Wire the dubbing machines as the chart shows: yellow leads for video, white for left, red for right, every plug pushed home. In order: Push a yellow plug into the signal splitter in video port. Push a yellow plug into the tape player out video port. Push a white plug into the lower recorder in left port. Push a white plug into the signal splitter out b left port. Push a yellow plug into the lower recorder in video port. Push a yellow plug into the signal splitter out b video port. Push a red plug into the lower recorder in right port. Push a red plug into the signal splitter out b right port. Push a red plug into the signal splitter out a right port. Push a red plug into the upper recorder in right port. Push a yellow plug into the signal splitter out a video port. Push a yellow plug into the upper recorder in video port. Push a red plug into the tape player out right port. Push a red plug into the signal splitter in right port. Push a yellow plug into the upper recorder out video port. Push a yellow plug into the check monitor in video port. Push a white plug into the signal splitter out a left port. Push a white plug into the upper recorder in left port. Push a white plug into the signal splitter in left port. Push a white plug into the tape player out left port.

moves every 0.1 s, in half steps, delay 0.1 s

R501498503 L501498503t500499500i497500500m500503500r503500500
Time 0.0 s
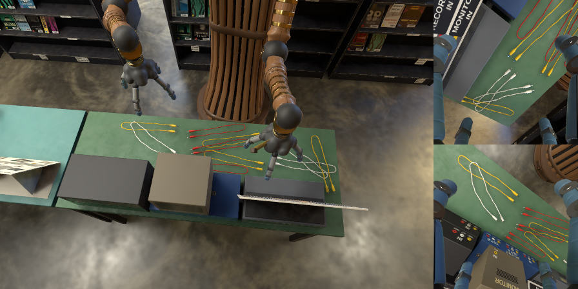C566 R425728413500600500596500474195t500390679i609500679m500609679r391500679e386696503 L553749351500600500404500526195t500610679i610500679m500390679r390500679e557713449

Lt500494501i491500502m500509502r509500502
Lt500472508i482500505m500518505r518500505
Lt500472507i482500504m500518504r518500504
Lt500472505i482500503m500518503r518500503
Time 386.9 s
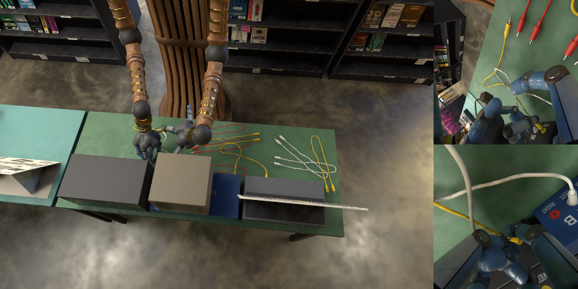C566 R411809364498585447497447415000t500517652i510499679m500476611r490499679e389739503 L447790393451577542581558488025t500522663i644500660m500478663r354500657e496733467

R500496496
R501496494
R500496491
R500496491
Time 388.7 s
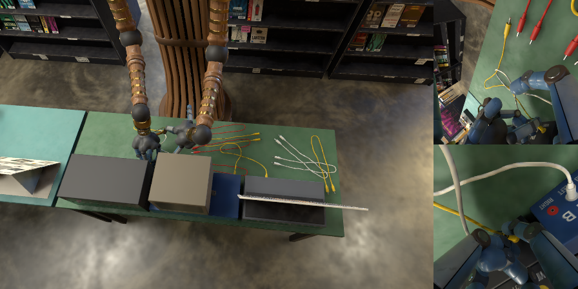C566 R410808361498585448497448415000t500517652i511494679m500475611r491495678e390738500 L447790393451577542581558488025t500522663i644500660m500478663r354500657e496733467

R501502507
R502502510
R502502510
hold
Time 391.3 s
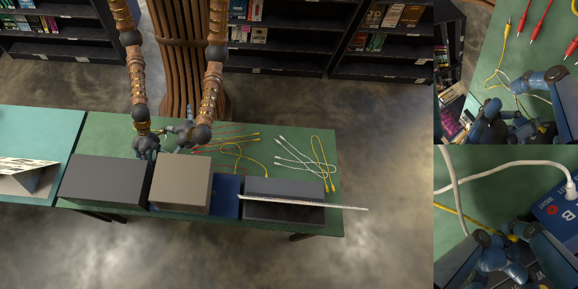C566 R410808361498585448497448415000t500517652i511492679m500476611r492493677e390738499 L447790393451577542581558488025t500522663i644500660m500478663r354500657e496733467

Rt500502500i485512491r511512493
Rt500502500r513511492
Rt500502500i484512491r515511491
Rt500503498
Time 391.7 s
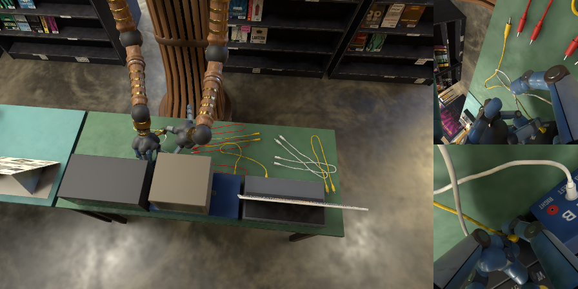C566 R410808361498586448497448414000t500516655i511493679m500476611r492493677e390738499 L447790393451577542581558488025t500522663i644500660m500478663r354500657e496733467

hold
R497492487
R498494486
R500494487
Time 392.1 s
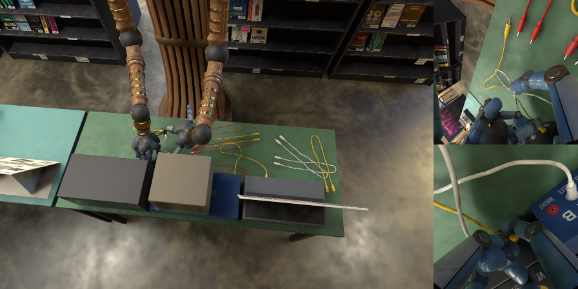C566 R410808361498586448497448414000t500516656i512493679m500476611r492494676e390738499 L447789393451577542581558488025t500522663i644500660m500478663r354500657e496733467

hold
R497494487
hold
R496492489
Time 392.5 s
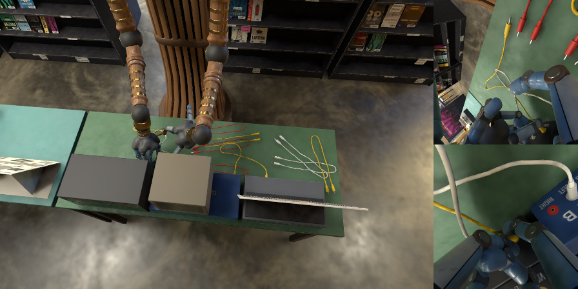C566 R410808360498586448497448415000t500516656i512495679m500476611r493495676e390738498 L447790393451577542581558488025t500522663i644500660m500478663r354500657e496733467

R497492487
hold
R499490488
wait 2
R498494495
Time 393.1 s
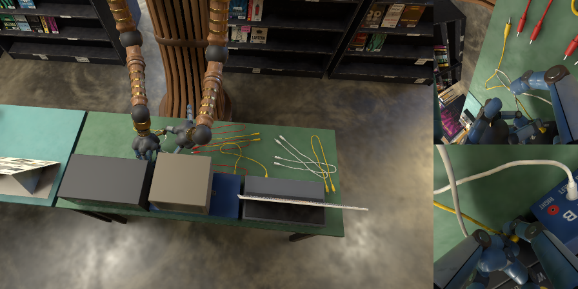C566 R410808360498586448497448414000t500516656i512495679m500476611r493495676e390738498 L447790393451577542581558488025t500522663i644500660m500478663r354500657e496733467

R501496503
R502498510
R503498513
R501498512
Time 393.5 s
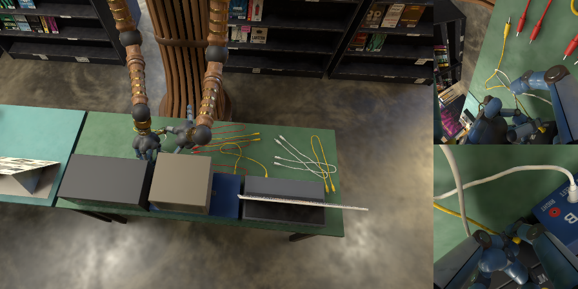C566 R410809362498585448497448415000t500516656i512501679m500476611r492502677e390738500 L447790393451577542581558488025t500522663i644500660m500478663r354500657e496733467

R500498513
hold
Rt500503496i489492493r504491498
Ri484489490r507488496
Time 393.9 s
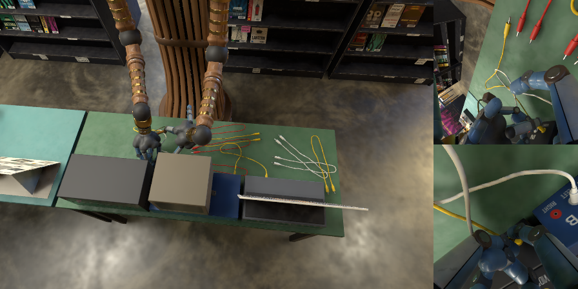C566 R410809363498585447497447415000t500516655i512505679m500476611r492506677e389738502 L447790393451577542581558488025t500522663i644500660m500478663r354500657e496733467

Ri484489490r509489494
Rt500502498i506494500r493495501
Rt500502499i507500501r493501501
Ri507505501r492504502
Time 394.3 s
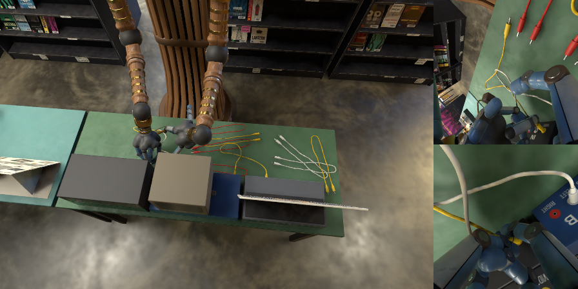C566 R411809363498585447497447415000t500516654i509493676m500476611r491494676e389738502 L447790393451577542581558488025t500522663i644500660m500478663r354500657e496733467

Rt500502500i506506502r493505502
R499500502t500503498
Rt500504495
Ri501501501
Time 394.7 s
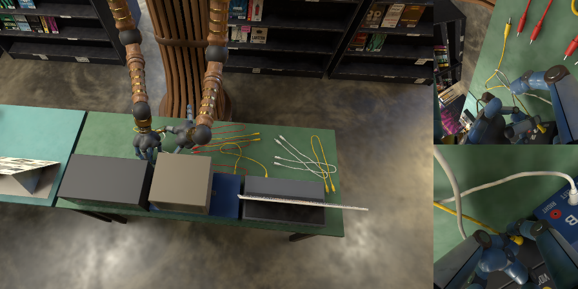C566 R410809364498585447497447415000t500515656i516499678m500476611r486499677e389738503 L447790393451577542581558488025t500522663i644500660m500478663r354500657e496733467

Rt500504494
hold
hold
R503474521500498496500 L499498511500490496500
R504448545500496491500 L499498520503480490500
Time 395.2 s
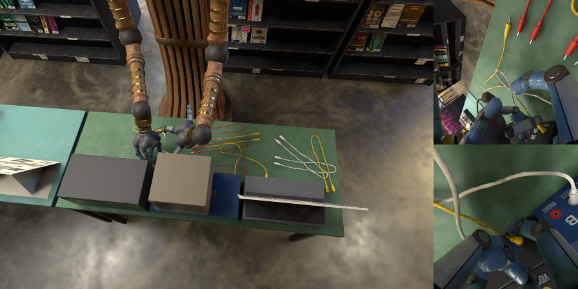C566 R411809364498585447497447415000t500517652i517500679m500476611r485499678e389738502 L447790393451577541581557488025t500522663i644500660m500478663r354500657e496733467

R502438568499492484500t500502499 L500496527504472488500
R500440585497490474500r499500501 L500496527503468486500
R496444594497488470500t500502499e447498592 L499498529503468486500
R493450595497486470500t500502499 L498500526503468486500
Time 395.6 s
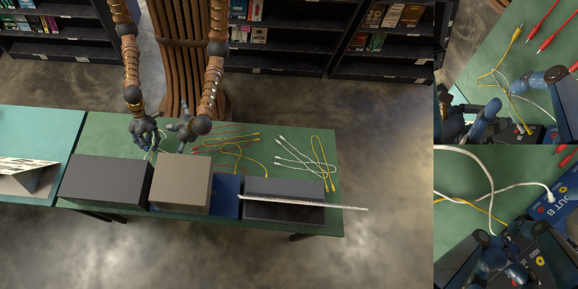C566 R411795380513583447494447416000t500517653i517500679m500476611r483500679e382740517 L447789398451581532587549508025t500522663i644500660m500478663r354500657e497736477

R492462583498484468500t500502500 L499500524503468486500
R491472572497484465500t500502500 L499500524504468488500
R493476564497484465500t500502498 L499500524504468488500
R493480559497484465500t500504495 L499498524503468486500
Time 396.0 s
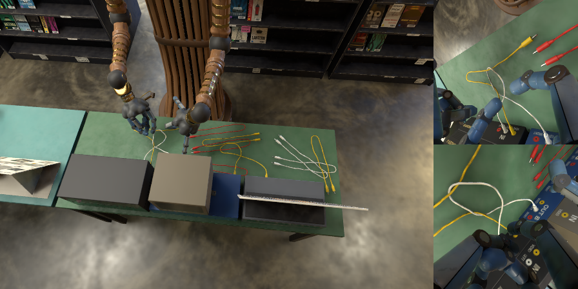C566 R410787397538576448490447416000t500515656i517500679m500476611r483500679e371737536 L446790402453586522586539532025t500522663i644500660m500478663r354500657e500738488

R492482556497484465500t500504494 L499496524503468486500
R491484554497484465500t500504495 L498498526503468486500
R491486554497484465500t500503496 L496500522503468486500
R491488549496484464500 L496500521503468486500
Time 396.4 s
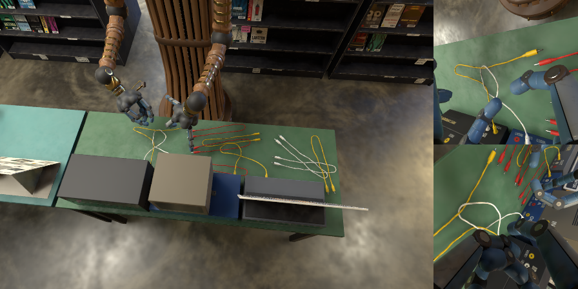C566 R409783409561563452487449415000t500517652i517500679m500476611r483500679e367735546 L446789407459590513580528554025t500522663i644500660m500478663r354500657e502739497

R490490542496486467500 L498498521503468486500
R492494534497486470500 L496498521503468486500
R494498526497488474500t500502499 L497500519504468487500
R496498518498492481500 L497500519502470487500
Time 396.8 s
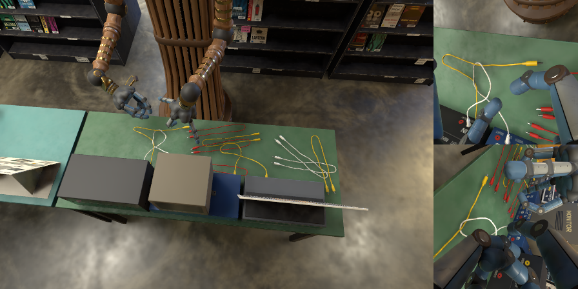C566 R407781418579545458484450415000t500517652i517500679m500476611r483500679e365733549 L446790411467594506566518573025t500522663i644500660m500478663r354500657e503740504

R499500511t500502499 L497502519503470486500
R500498504499498497500t500502499 L497504519503468486500
Rt500502500 L498508517503468486500
Rt500502500 L496514518503468486500
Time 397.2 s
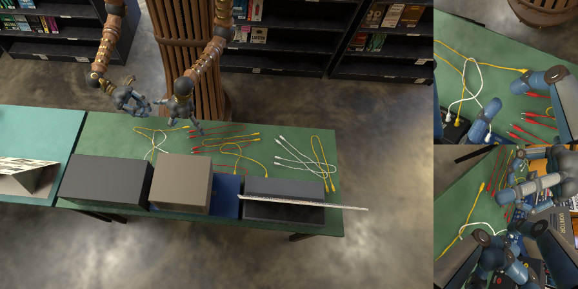C566 R407780419583540460483451415000t500516654i517500679m500475611r483500679e365734549 L445791415477597501547510587025t500522663i644500660m500478663r354500657e504740507

Rt500503498 L496518516503468486500
Rt500504495 L496522516503468486500
L496524516503468486500
Rt500504495 L495524515503468486500
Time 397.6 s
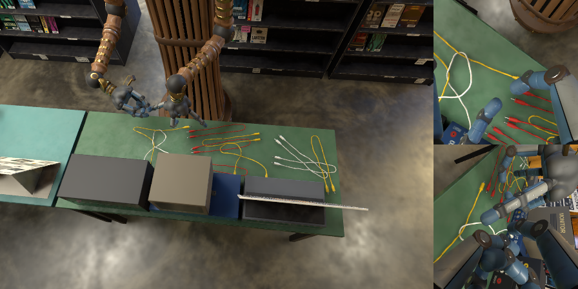C566 R407780419583540460483451415000t500516654i517500679m500476611r483500679e365734549 L444795418488599499525504597025t500522663i644500660m500478663r354500657e504739508

Rt500503496 L496522513502470487500
L496522512504474488500
L497518510503480490500
L499512506501484494500
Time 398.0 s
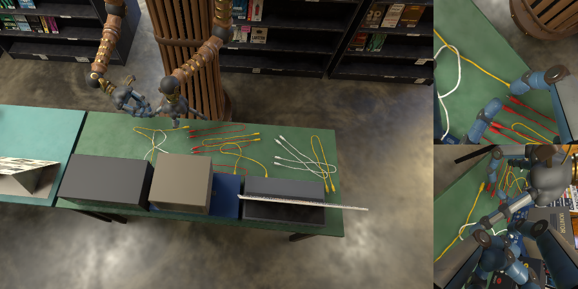C566 R407780419583540460483451415000t500517652i517500679m500476611r483500679e365734549 L444801420498600500503500600025t500522663i644500660m500478663r354500657e503740507

Rt500502498 L500506504499492497500
Rt500502499
hold
Rt500502500
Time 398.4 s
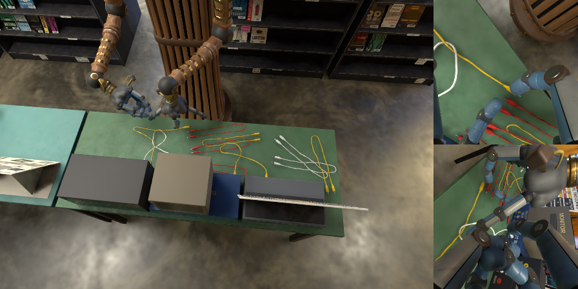C566 R407780419583540460483451415000t500517653i517500679m500476611r483500679e365734549 L443802421500600500498500600025t500522663i644500660m500478663r354500657e503740507

Rt500502500
Rt500502500
R504500502t500503498
Rt500504495
hold
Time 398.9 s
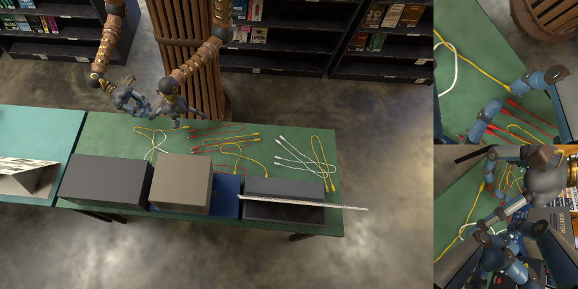C566 R407780419583540460483451415000t500515656i517500679m500476611r483500679e365734549 L443802421500600500498500600025t500522663i644500660m500478663r354500657e503740507

R502498501t500504494
hold
hold
L511510501500496500500
Rt500502498 L522522500500492500500
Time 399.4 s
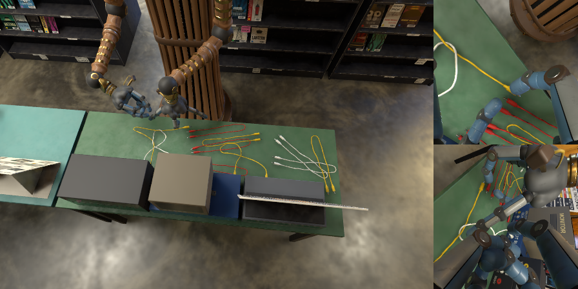C566 R407780419583540460483451415000t500517652i517500679m500476611r483500679e365734548 L444802421500600500497500600025t500522663i644500660m500478663r354500657e503740507

Rt500502499 L532532498500490500500
L537536494500488500500
Rt500502499 L538536492500488500500
Rt500502499 L534536495500490500500
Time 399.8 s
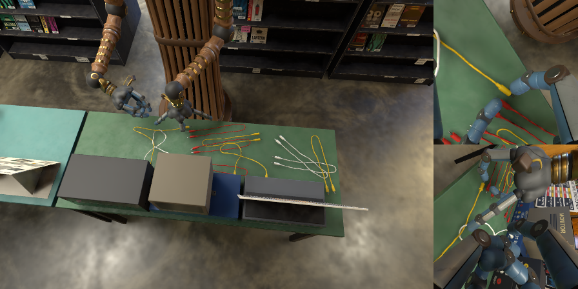C566 R407780419583540460483451415000t500517653i517500679m500476611r483500679e365734548 L450810420500600501489500599025t500522663i644500660m500478663r354500657e504739509

Rt500502500 L520532496500494500500
Rt500502500 L507526499
Rt500502498 L503516504
Rt500504495 L501508512
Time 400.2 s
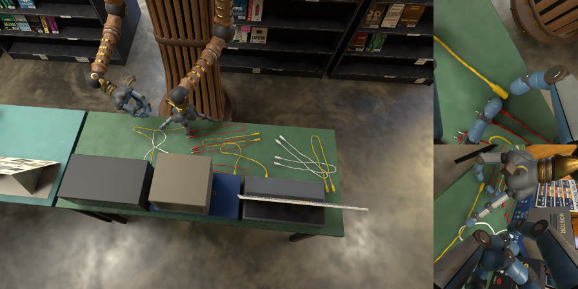C566 R407780419583540460483451415000t500515656i517500679m500476611r483500679e365734548 L454816419500600501485499599025t500522663i644500660m500478663r354500657e504739509

Rt500504494 L499504515
Rt500504495 L499504515
Rt500503496 L500504513
L498504513
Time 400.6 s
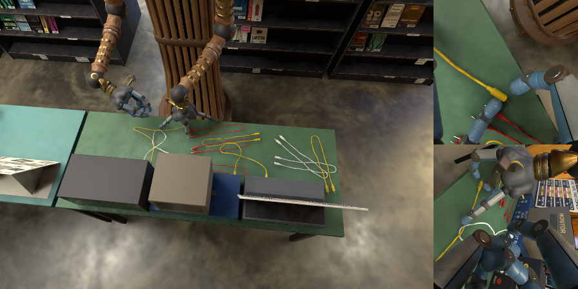C566 R407780419583540460483451415000t500517652i517500679m500476611r483500679e365734548 L454818422501600501485500599025t500522663i644500660m500478663r354500657e505739511

L500506509
L500506504
Rt500502499 L501504503m500499500
hold
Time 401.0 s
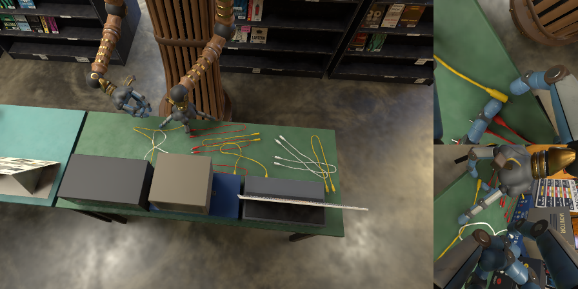C566 R407780419583540460483451415000t500517652i517500679m500476611r483500679e365734548 L453819423501600500485500599025t500522663i644500660m500478663r354500657e505739512

Rt500502499
Rt500502499
Rt500502500 Lt500498501i502500498m499502501
Rt500502500 Lt500492500m500508500
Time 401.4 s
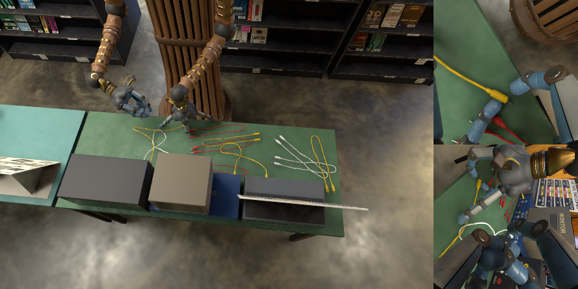C566 R407780419583540460483451415000t500516654i517500679m500475611r483500679e365734548 L453819423501600500485500599025t500522662i644500660m500477662r354500657e505739512

Lt500499499m500501499
Rt500504495 Lt500496497i500500499m500507496r504500504
Lt500494496i496500503m500510494r507500506
Rt500504494 Lt500492496i493500505m499512494r507500506
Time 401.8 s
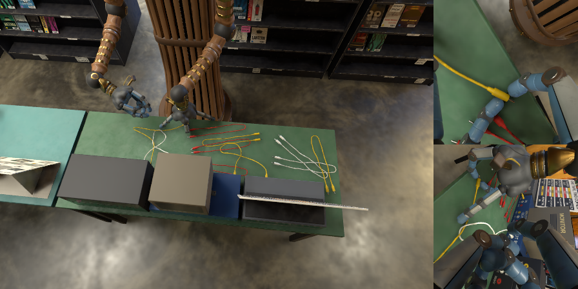C566 R407780419583540460483451415000t500516655i517500679m500476611r483500679e365734548 L453819423501600501485500599014t500517661i641500662m501483660r355500659e505739512

Li493500506m499508496r508500506
Lt500496498i493500505r508500506
Li493500505m500507496r508500506
Lt500495498r508500506
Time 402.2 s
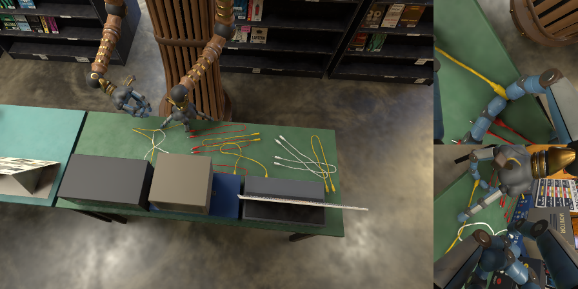C566 R407780419583540460483451415000t500517652i517500679m500476611r483500679e365734548 L453819423500600500485499599006t500513660i637500665m500488660r362500664e505739512

Rt500502499 Li492500506r508500506
Lm500508495
Rt500502499 L504496502t500494497m500509494r508500506
Rt500502499 L504488502
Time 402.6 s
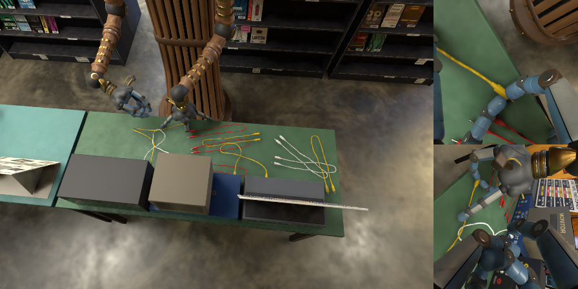C566 R407780419583540460483451415000t500517653i517500679m500476611r483500679e365734548 L453818423500600501485499599005t500513661i636500666m500488661r364500666e505739512

Rt500502500 L501484503t500494496
Rt500502500 L500482504t500495496m500508494
Rt500503498 L501482503t500497498m500505497
Rt500504495 L501482503t500498499m500504498
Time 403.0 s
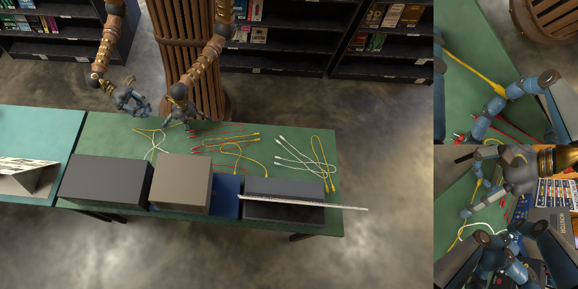C566 R407780419583540460483451415000t500515656i517500679m500476611r483500679e365734548 L453815423500600501485499599005t500512661i629500671m500487661r371500671e506739513

Li501500499r499500499
Rt500504494
L502498501t500497498m500505497
hold
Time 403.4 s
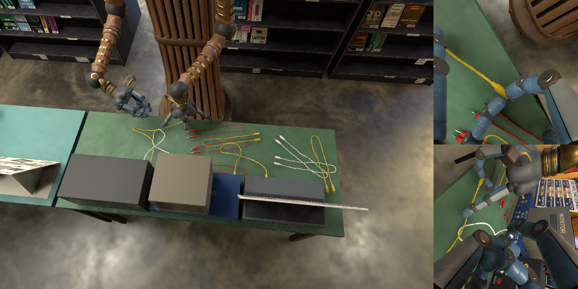C566 R407780419583540460483451415000t500517652i517500679m500476611r483500679e365734548 L453813424501600501485499599005t500513662i626500673m501488662r374500673e506739513

hold
Rt500502498
Rt500502499 L501496498497504501500
L497490492492512503500i506500496r494500496
